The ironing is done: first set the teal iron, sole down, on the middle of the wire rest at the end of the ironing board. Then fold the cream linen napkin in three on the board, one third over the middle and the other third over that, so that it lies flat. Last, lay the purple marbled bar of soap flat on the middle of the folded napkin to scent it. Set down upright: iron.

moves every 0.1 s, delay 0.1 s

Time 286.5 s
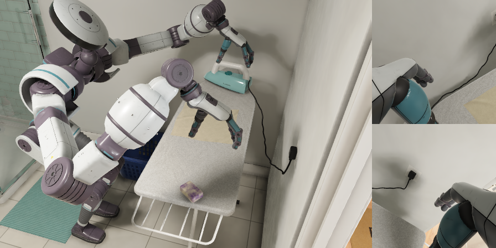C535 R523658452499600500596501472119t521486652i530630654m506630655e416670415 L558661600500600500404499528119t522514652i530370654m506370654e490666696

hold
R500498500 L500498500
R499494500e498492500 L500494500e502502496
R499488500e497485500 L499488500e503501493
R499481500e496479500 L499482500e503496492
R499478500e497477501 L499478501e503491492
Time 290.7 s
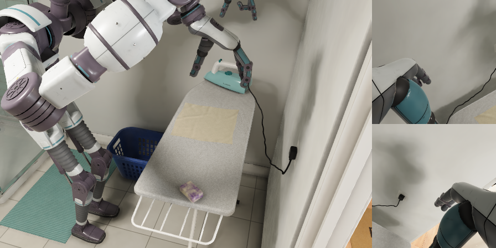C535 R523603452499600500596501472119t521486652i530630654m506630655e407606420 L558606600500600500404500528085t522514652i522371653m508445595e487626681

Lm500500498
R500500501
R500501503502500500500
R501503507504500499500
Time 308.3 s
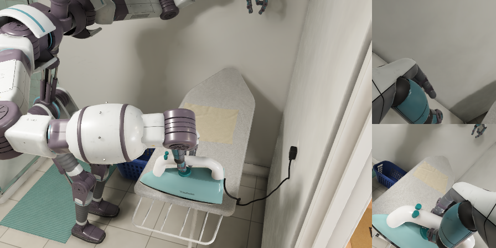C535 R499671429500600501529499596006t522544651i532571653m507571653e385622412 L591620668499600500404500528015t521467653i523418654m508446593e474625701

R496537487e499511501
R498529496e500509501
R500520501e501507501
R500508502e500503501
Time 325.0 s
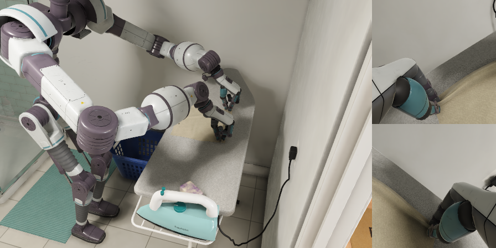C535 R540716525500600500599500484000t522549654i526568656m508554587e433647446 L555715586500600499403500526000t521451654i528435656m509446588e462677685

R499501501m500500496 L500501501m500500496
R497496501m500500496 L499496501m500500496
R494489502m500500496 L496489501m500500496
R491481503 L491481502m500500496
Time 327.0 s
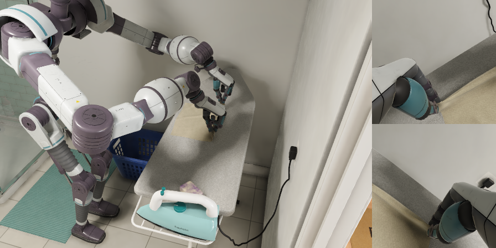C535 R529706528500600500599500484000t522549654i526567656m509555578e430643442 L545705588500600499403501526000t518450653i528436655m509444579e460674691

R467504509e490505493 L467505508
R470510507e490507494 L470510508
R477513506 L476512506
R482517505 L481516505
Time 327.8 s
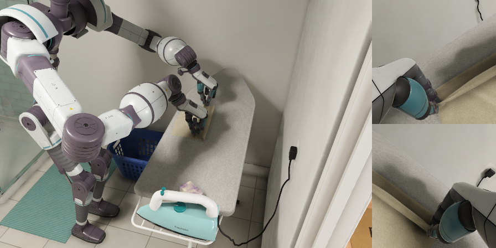C535 R512713533500600500599500484000t522549654i526567656m509555578e424649439 L527713593500600499403500526000t517450653i528436655m509444579e449675702

hold
R500503500 L499503500
hold
hold
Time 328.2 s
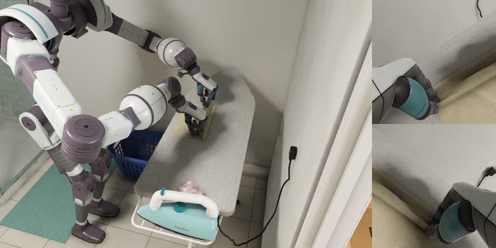C535 R512715533500600500599500484000t522549654i526567656m509555578e423650439 L527715593500600500403500526000t517450653i528436655m509444579e448676702

hold
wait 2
L501500500
hold
hold
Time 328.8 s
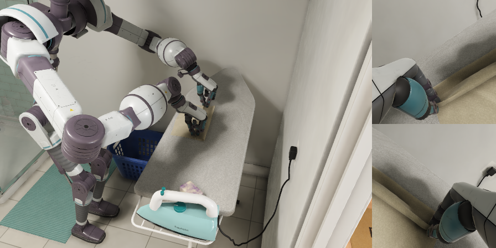C535 R512715533500600500599500484000t522549654i526567656m509555578e423650439 L527715593500600500403500526000t517450653i528436655m509444579e448676702

hold
R499500500t501516495i502482494m500500501 L499501500t505485495i500514494m500501501
R497500501t500504497i500494497m500499506 L497501501t505496498i499502498m500502506
R493500502t499492499i498508499m500498510 L493500502t504509500i496486501m500499509
R490500502t500488499i498517500m500500508e498498498 L490500503t505514500i496485500m500500511e496496508
R486499503t500486500i498514499m500501508e497498497 L486500504t504515500i496486499m500500508e495495510
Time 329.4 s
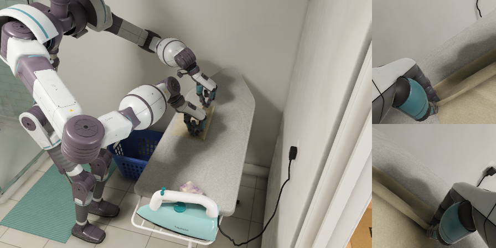C535 R510715533500600500599501484000t521548653i525568655m509554584e423650439 L526715593500600500403500526000t518451653i526432655m509445585e448676702

R483498504t500493501i499508500m500500503e496499496 L483499505t501508500i497490499m500501505
R481498505i500501500m500500503 L481498504t500502500i499496499
R482495505i500499500m500500502 L482494504i500501500
R486489504 L487489503
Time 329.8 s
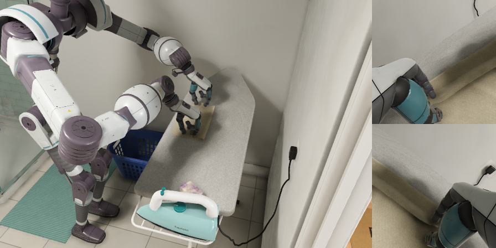C535 R503714535500600500599500484012t521536654i523581655m509554591e421650437 L518714595500600500403500526012t522464653i523418654m509445593e444673707

R493485502 L494484502
R507482498i500499500 L507482499
R519486496500501501500e509489502 L518485495
R527493495500505500500e513493508 L526493492
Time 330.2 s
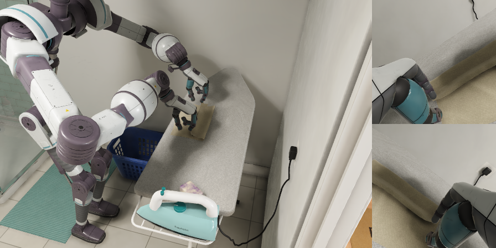C535 R501709535500600500599500484011t521536654i523580655m509554593e421649436 L516709596500600500403500526011t522464653i523420654m509445593e445672708

R530500496500509500500e516499513 L529500490500499500500
R530503497 L529504490
R528503497500503499500 L527503490
R521501497 L520501493
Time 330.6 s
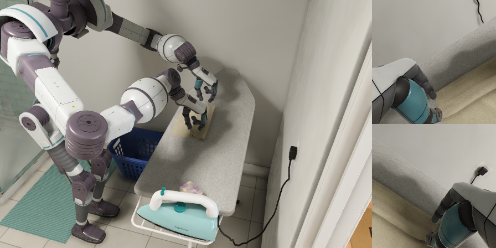C535 R513708534499600500597501476011t521536654i523580655m509554593e427647440 L527708592499600500403499525011t522464653i523420654m509445593e451674700

R514501498 L513500495
R507500499 L506500498
L502500499
hold
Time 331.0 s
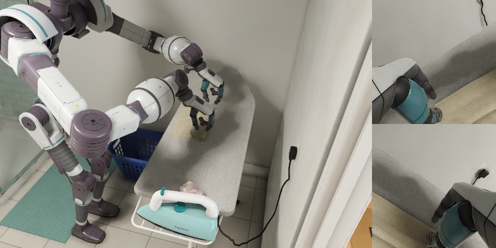C535 R519708533500600500597500475011t521536654i523580655m509554593e429648442 L534708590500600500403500525011t522464653i523420654m509445593e454675696

hold
R499505500t500497499i499503500 L498505498500499500500t500503500i500497500
R497513500 L496513495
R496518500t500498500i500502500 L495518494500498500500
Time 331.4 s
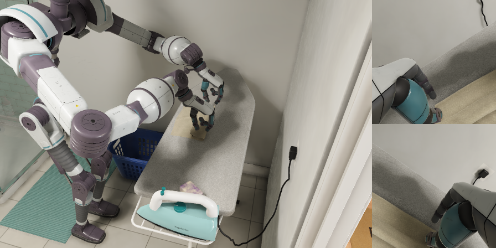C535 R519709533500600500597500475012t521536654i523581655m509555593e428648442 L534709590500600500403500524011t522464653i523419654m509445593e454676696

R498516500i500501500 L497517496
R500511500 L499512499
R500508501 L500508500
R500505501 L500504500
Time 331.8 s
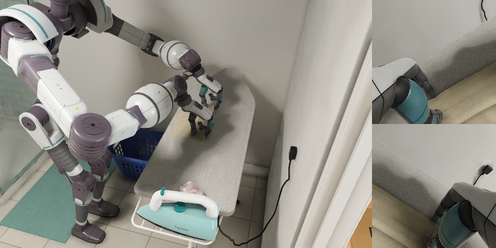C535 R518715533500600500597500475015t521533653i523583655m509555593e427651443 L532715588500600500403500523015t521467653i523417654m509445593e452679695

R499504500 L500504500
hold
R500503500t501499500 L501502500t500497500i500502500m500500499
R501502500t501498500 Lt501493499i501506499m500500497
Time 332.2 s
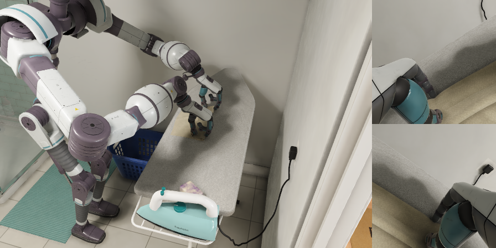C535 R518716533500600500597500475013t521535653i523583655m509555593e427652443 L532715588500600500403500523014t521466653i523417654m509445593e452679694

Lt501489498i501510498m500501496
Lt501490498i501507498m500500496
Rt502498500 L501502500t500496500i500502500m500500496
Lt500501501i500498501m500500496
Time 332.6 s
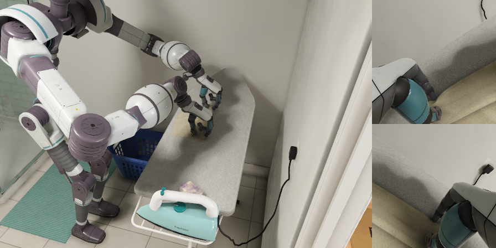C535 R518716533500600500597500475014t521534653i523583655m509555593e427652443 L532716588500600500403500523001t522457651i524426653m509446588e452679694

Lm500500496
Rt500503501i500496500 Lt500496499i500504499m500500496
R501502500 L501502500t501491497i501510497m500500496
R502502499t500504500i500495500 L502501500m500500497
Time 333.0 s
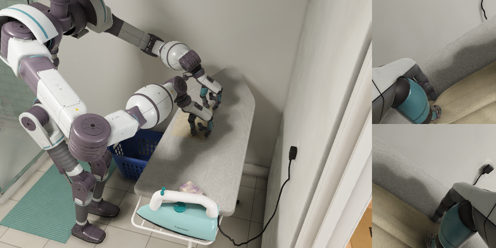C535 R518716533500600500597500476014t521534653i523582655m509555593e427652443 L532716588500600500403500523002t522457652i524425653m509445584e452679694

R503502499t501506500i501495500 L503501500t501493499m500499497
R503502499i501495500 L503501499
R503502499t501506500i501495500 L502502499t500496499m500499498
Rt501507499i500495500 L502502499t500495498i501504499
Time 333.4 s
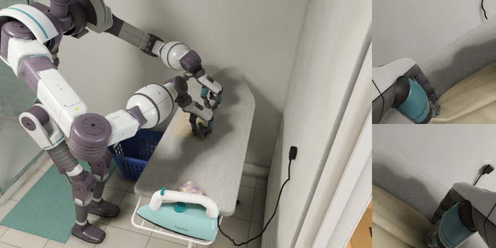C535 R519716533500600500597500476008t521537654i524575655m509555593e427652443 L533716588500600500403500523000t523451651i525431652m509445580e452679694

R503502499t500507499i500495500
Rt500506499i500495500 L503502500
R503501498t501505500i501495500 L503503500i500505499
R503502498t501505500i501495500
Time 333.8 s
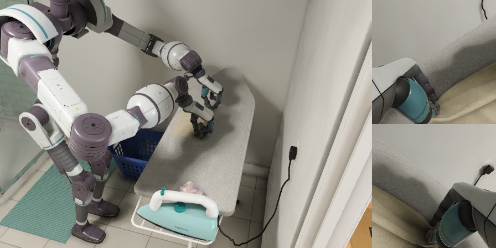C535 R519716533500600500597500476000t521543653i524569655m509555593e427652443 L534716588500600500403500523000t522451650i525431652m509444579e453679694

Rt501505500i501494499 L502502499t500494499
R502502499t500502499i501493498
Rt501506498 L502502500t501493498
Rt501511497i501492498m500500497 Lt501493498i501506498
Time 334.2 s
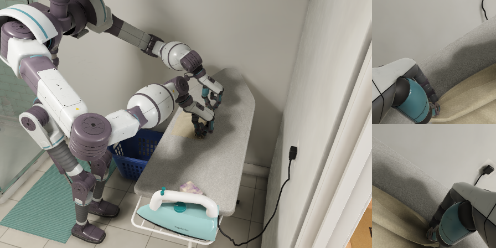C535 R520716533500600500597500476000t521544654i525564655m509555593e428652444 L534716587500600500403500523000t522451651i525432652m509444579e453679693

Rt502516495i502487495m500499496
Rt501516495i502486495
Rt502521493i503481493m500500496 Lt501487496i502511496
Rt503522492i504480492m500500496 Lt501486495i502513495
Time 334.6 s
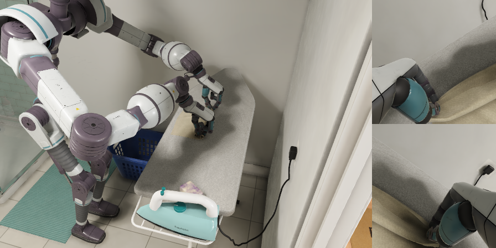C535 R520716533500600500597500476000t521545653i525563655m509554589e428652444 L534716587500600500403500523000t522451651i525432652m509444579e453679694

Rt503523492m500500496
Rt503525491i504479491m500500496 Lt501486495
Rm500500496
Rm500500496
